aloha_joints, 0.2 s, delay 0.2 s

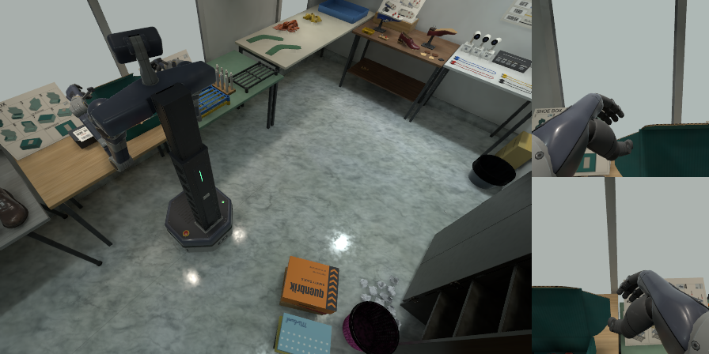R joints 22 25 3 108 37 -74 14, 565 -253 1057, 46 55 -70, 88 -33 33, 45, tips 15 17 124, 21 77 125, 4 77 125, -13 77 121, -27 79 109. L joints 19 22 -14 115 27 -56 22, 574 149 1101, 59 -54 -60, -80 -26 -54, 45, tips 15 -17 124, 21 -77 126, 4 -77 125, -12 -77 122, -27 -79 109. Torso joints 595. Base. Camera -930 407 1976, 36 -47 -80, -75 -66 5
[0.326, 0.375, -0.242, 2.002, 0.473, -0.983, 0.390, 0.47, 0.015, -0.017, 0.124, 0.021, -0.077, 0.126, 0.004, -0.077, 0.125, -0.012, -0.077, 0.122, -0.027, -0.079, 0.109, 0.389, 0.438, 0.044, 1.890, 0.650, -1.295, 0.244, 0.47, 0.015, 0.017, 0.124, 0.021, 0.077, 0.125, 0.004, 0.077, 0.125, -0.013, 0.077, 0.121, -0.027, 0.079, 0.109, 0.595, 0.000, 0.000, 0.000]

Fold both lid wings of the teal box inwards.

[0.478, 0.403, -0.184, 1.821, 0.806, -1.099, 0.150, 0.46, 0.015, -0.017, 0.125, 0.021, -0.077, 0.126, 0.004, -0.077, 0.125, -0.012, -0.077, 0.122, -0.028, -0.079, 0.109, 0.390, 0.438, 0.044, 1.890, 0.651, -1.296, 0.244, 0.47, 0.015, 0.016, 0.124, 0.021, 0.077, 0.125, 0.004, 0.076, 0.125, -0.013, 0.077, 0.121, -0.027, 0.080, 0.109, 0.595, 0.000, 0.000, 0.000]
